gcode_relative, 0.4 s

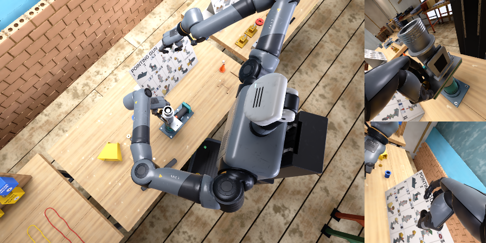R 470 -370 334, 0 0 -100, 94 34 1, 16, tips 17 24 108, 26 68 109, 6 44 75, -13 40 66. L 447 -97 183, -6 7 -100, 74 68 0, 29, tips 17 -24 124, 26 -70 125, 6 -69 125, -13 -40 67. Base. Camera 229 252 1302, 8 -28 -96, -96 -28 0

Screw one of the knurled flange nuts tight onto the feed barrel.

T1 G91 G1 X0.0 Y0.0 Z0.0 A0.0 B0.0 C0.0 S15.5
T2 G91 G1 X-0.1 Y0.1 Z-0.2 A0.1 B-0.4 C6.9 S28.9
